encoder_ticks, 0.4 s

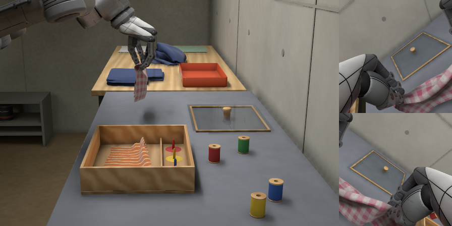R joints 107 36 -85 109 70 -82 101, 632 69 202, 2 0 -100, 100 -2 2, 0, tips 17 39 134, 24 51 135, 7 51 135, -11 52 132. L joints 94 77 -81 125 69 -69 74, 636 242 203, 1 0 -100, -100 2 -1, 0, tips 17 -40 136, 25 -53 135, 7 -52 136, -11 -51 131. Torso joints 599. Base. Camera 693 -1438 480, 2 96 -28, 100 -2 0
3271,2452,1081,3288,2840,1119,3194,0,17,39,134,24,51,135,7,51,135,-11,52,132,3117,2927,1123,3471,2833,1260,2888,0,17,-40,136,25,-53,135,7,-52,136,-11,-51,131,599,0,0,2048

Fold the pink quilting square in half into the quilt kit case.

3244,2619,1085,3435,2841,1127,3164,0,18,54,129,22,41,130,6,46,132,-11,51,132,3162,2801,1127,3501,2826,1175,3037,0,19,-64,126,22,-41,130,6,-45,132,-11,-52,132,599,0,0,2048
